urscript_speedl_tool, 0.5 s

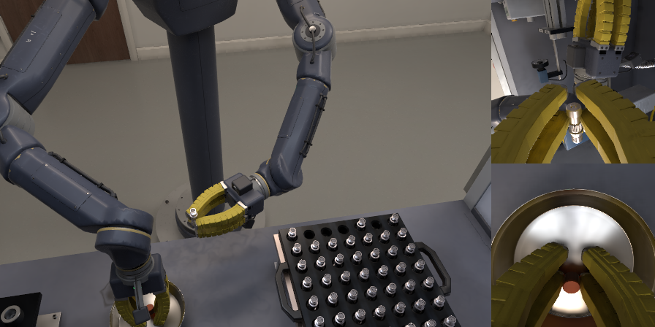R -195 784 331, 4 98 -20, -98 0 -20, 13. L -109 658 472, -80 1 -59, 59 0 -80, 7. Camera 806, 0 71 70, 100 0 0

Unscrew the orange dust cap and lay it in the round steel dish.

speedl(in_tool([0.001, -0.001, -0.009, 0.00, 0.00, 0.00]), a=5) # right
rq_move(174) # right
speedl(in_tool([0.000, 0.000, 0.000, 0.00, 0.00, 0.00]), a=5) # left
rq_move(254) # left
